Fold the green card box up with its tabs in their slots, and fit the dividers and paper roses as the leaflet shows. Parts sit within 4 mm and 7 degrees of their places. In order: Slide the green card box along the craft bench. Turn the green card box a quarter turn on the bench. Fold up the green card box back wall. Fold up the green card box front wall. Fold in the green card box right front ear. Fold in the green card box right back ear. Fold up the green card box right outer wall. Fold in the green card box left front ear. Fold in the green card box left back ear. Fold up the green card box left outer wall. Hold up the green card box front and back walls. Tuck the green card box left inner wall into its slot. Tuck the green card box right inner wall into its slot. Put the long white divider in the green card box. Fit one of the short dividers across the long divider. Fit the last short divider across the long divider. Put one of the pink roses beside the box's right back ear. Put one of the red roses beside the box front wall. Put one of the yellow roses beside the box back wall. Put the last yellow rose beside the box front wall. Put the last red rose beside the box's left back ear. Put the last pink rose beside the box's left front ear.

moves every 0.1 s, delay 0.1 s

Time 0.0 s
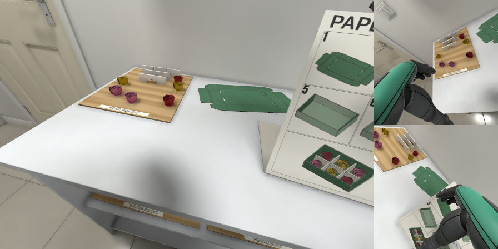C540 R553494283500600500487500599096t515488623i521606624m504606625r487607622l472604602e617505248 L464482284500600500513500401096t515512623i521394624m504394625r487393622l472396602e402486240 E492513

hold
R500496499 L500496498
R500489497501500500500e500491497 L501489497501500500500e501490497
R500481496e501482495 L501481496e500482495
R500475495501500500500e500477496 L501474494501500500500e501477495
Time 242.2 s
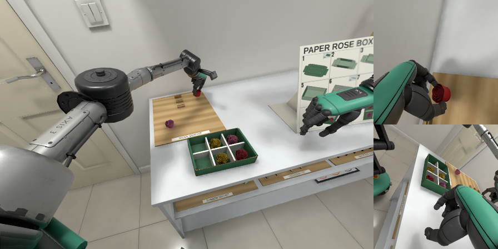C542 R585579318486599501401486507025t514519625i515575625m507543574r490540566l478540559e611539238 L505588412477596516444500417021t515479624i515430625m506457568r490460561l479460555e453534316 E523529

L500492499m500500497r500499497l500499498
hold
hold
Lm500499498r499499499l500499498
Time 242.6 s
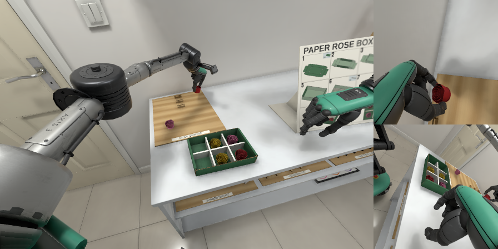C542 R585579318486599501401486507025t514519625i515575625m507543574r490540566l478540559e611539238 L505584411477596516444500417021t515479624i515430625m506457565r490459558l479460553e453532316 E523529

L499499491
L498498475
L495496462m500499499r500499499
L494494453e456483495
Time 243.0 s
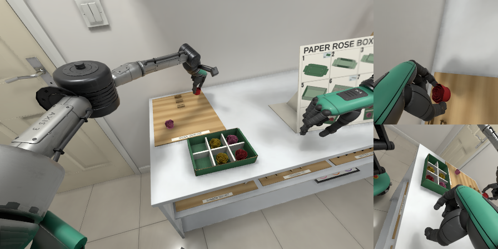C542 R585579318486599501401486507025t514519625i515575625m507543574r490540566l478540559e611539238 L505583404477596516444501417021t515479624i515430625m506456563r490459557l478459551e446530316 E523529

L495494448e461484493
L496494446e465487491
L496495447
L497495448
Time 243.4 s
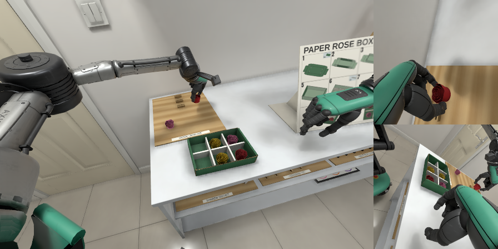C542 R585579318486599501401486507025t514519625i515575625m507543574r490540566l478540559e611539238 L503581382477596517444501417022t515479624i515430625m506455562r490458556l478459551e428524313 E523529

L497496448
L497497448
L497498448499500501500e486496493
L498501448e489495494
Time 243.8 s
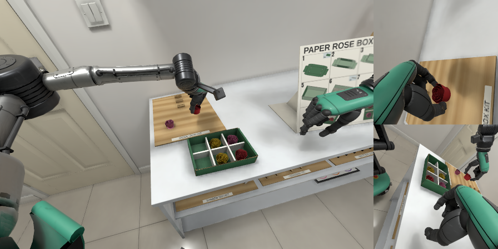C542 R585579318486599501401486507025t514519625i515575625m507543574r490540566l478540559e611539238 L501580359478596517444501417022t515479624i515430625m506455562r490458556l478459551e417522309 E523529

L499504448e493498496
L500508448e495499498
L500511450
L501510459
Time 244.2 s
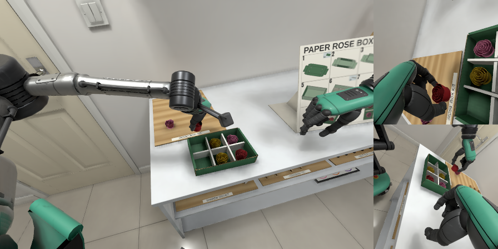C542 R585579318486599501401486507025t514519625i515575625m507543574r490540566l478540559e611539238 L501582337477596517444501417022t515479624i515430625m506455562r490458556l478459551e413521307 E523529

L501507470
L500504484
hold
hold
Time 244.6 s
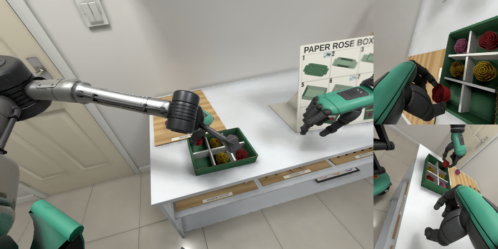C542 R585579318486599501401486507025t514519625i515575625m507543574r490540566l478540559e611539238 L501585326477596516444501417022t515479624i515430625m506455562r490458556l478459551e414522308 E523529

hold
L502499500499500500500
L503499500
L503503500
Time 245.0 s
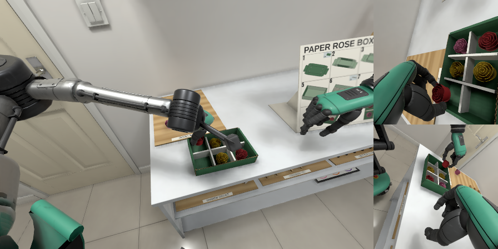C542 R585579318486599501401486507025t514519625i515575625m507543574r490540566l478540559e611539238 L501584326477596515444500417022t515479624i515430625m506455562r490458556l478459551e414522308 E523529

L501508499
L500512500
L500514500
L500514499e502504502
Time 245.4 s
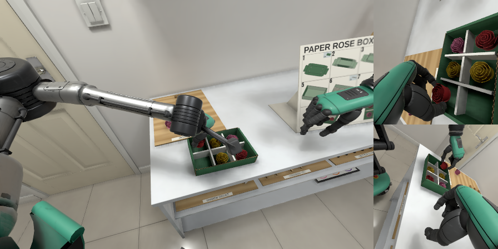C542 R585579318486599501401486507025t514519625i515575625m507543574r490540566l478540559e611539238 L502588326477596515444499417022t515479624i515430625m506455562r490458556l478459551e415523309 E523529

L500512499e502502501
L500508500t500488498r500499499e501502501
L499505500e500502500
L499504500e499502500
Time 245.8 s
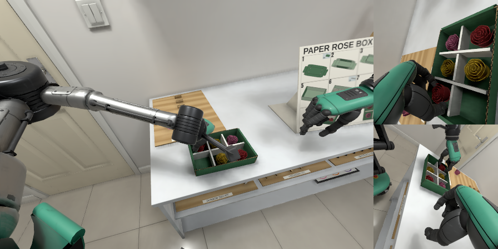C542 R585579318486599501401486507025t514519625i515575625m507543574r490540566l478540559e611539238 L502594326477596515444499417022t515479624i515430625m506455562r490457556l478459551e417525309 E523529

L500500501t500491498i501508498
Lt500497500i500503500
Lt500501500i500499500
Lt500501500i500499500
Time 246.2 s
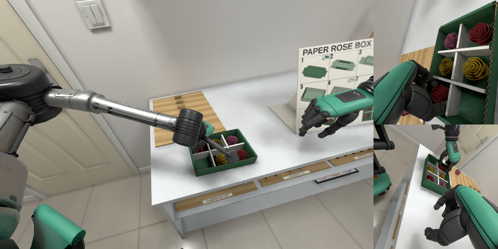C542 R585580319486599501401486507025t514519625i515575625m507543574r490540566l478540559e611540238 L502595327477596515444500417023t514480624i514429625m506455562r490457556l478459551e417526310 E523529

Lt500502500i500498500
hold
hold
Li500498500m500501503r500502502l500501501
Lt501500500m500502507r500501503l500501503
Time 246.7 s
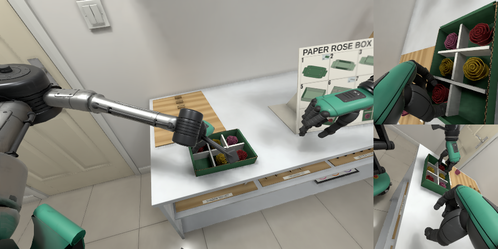C542 R585580319486599501401486507025t514519625i515575625m507543574r490540566l478540559e611539238 L502595327477596515444500417026t514482624i514427625m506455562r490457556l478459551e417526310 E523529

L500499499m500501508r500500505l501502506
L500497499m500501507r500501506
L500492499m500500505r500501503
L500488499r500500502l500500502
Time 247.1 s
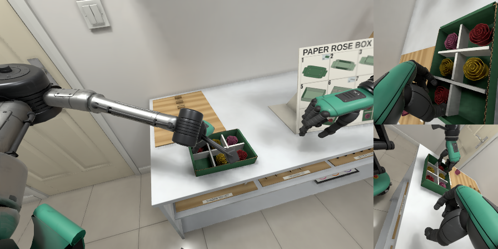C542 R585580319486599501401486507025t514519625i515575625m507543574r490540566l478540559e611539238 L502595326477596515444500417026t515482624i514425625m506457571r490459561l479461556e417526310 E523529

L500485500r500500502l500500502
L500482500
L500478499m500500501r500500502l500500502
L500478499r500500502
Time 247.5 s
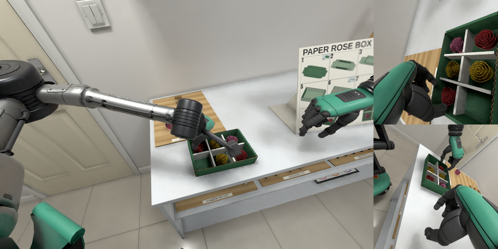C542 R585580319486599501401486507025t514519625i515575625m507543574r490540566l478540559e611539238 L502588326477596515444500417026t515482624i515425625m506457573r490459564l479461558e416524309 E523529

L500485500
Lr500501501
hold
hold
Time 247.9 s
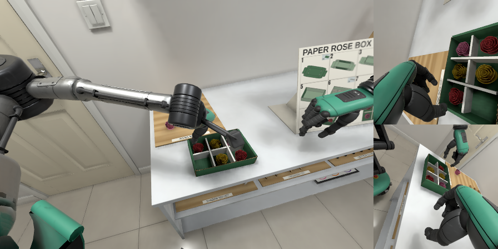C542 R585580319486599501401486507025t514519625i515575625m507543574r490540566l478540559e611539238 L502582326477596515444500417026t515482624i515425625m507457574r490460566l478461560e415522308 E523529

hold
L488500512498500497500
L475501526496500495500t500502500i501497500e463507481
L467502533496500493500t500503500
L466501536496500493500t500502500i500498500
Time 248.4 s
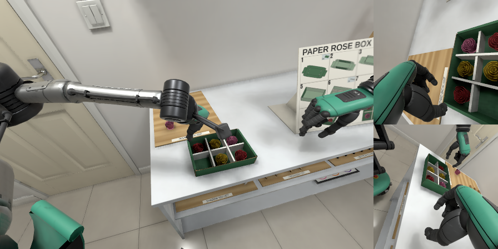C542 R585580319486599501401486507025t514519625i515575625m507543574r490540566l478540559e611539238 L497583332480597512444499417027t515482624i515425625m507457574r490460566l478461560e407524304 E523529

L466502536495500493500t500503500i500497500
L467501536495500493500
L467501536496500493500
L469501534496500493500t500502500i500498500
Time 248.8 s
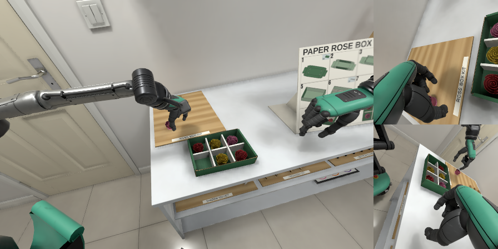C542 R585580319486599501401486507025t514519625i515575625m507543574r490540566l478540559e611539238 L483583347491599505443499418032t515485624i515421625m506457574r490460566l478461560e394529294 E523529

L475501527497500494500t500503500i500497500
L482501519498500496500
L491501510499499498500
L497500503
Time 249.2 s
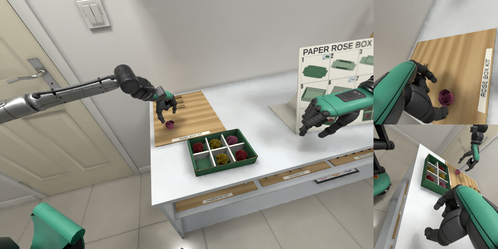C542 R585580319486599501401486507025t514519625i515575625m507543574r490540566l478540559e611539238 L473584358499600500443500418035t515488624i515418625m506457574r490460566l478461560e390531289 E523529

L500499500500500500500
hold
hold
L500508501
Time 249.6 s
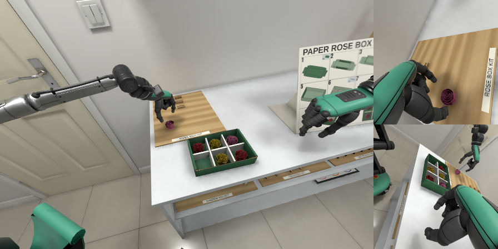C542 R585580319486599501401486507025t514519625i515575625m507543574r490540566l478540559e611539238 L471584360500600499444500417037t515489624i515418625m506457574r490460566l478461560e389531289 E523529

L501516502
L500519501
L500518500
L500517500
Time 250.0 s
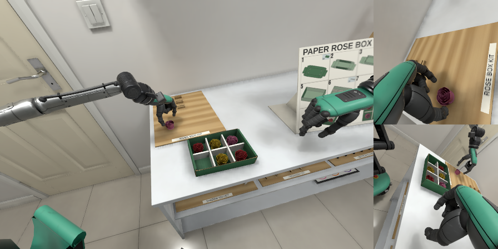C542 R585580319486599501401486507025t514519625i515575625m507543574r490540566l478540559e611539238 L472591361500600499444499417037t515489624i515418625m506457574r490460566l478461560e390532290 E523529

L500514500
L500507499
hold
hold
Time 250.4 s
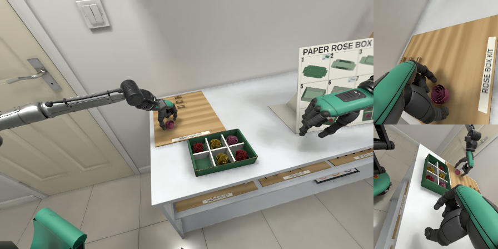C542 R585580319486599501401486507025t514519625i515575625m507543574r490540566l478540559e611539238 L472596361500600499444499417037t515489624i515418625m506457574r490460566l478461560e390534291 E523529

L500500500t500496500i500503500
L500500500t500494500i500505500
Li500505500
Lt500496500i500505500
Lt500497500i500505500
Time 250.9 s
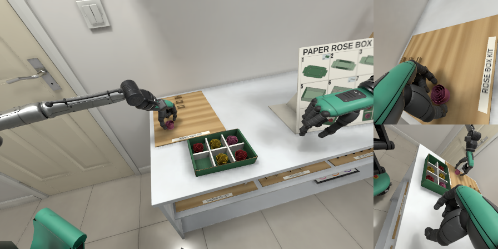C542 R585580319486599501401486507025t514519625i515575625m507543574r490540566l478540559e611539238 L472596361500600499444500417029t515483624i515422625m506457574r490460566l478461560e390534291 E523529

Lt500497500i500505500
Lt500496500i500505500
Lt500496500i500505500
Lt500499500i500501500
Lt500496499i500505499m500500499r500500499l500500499
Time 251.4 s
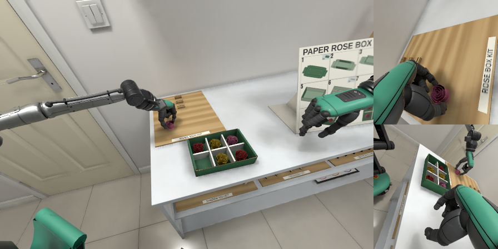C542 R585580319486599501401486507025t514519625i515575625m507543574r490540566l478540559e611539238 L472596361500600500444500417023t515480625i515428626m507457574r490460566l478461560e390534291 E523529

L500499500t501491498i501509498m500500497r500500497l501500497
L500493500t501489498i501512498
L500487500i501511498m500500497r500500497l501499497
L500485500t500488498i501512497m500500497r500500497l501500497
L500484499m500500497r500500497l500500498
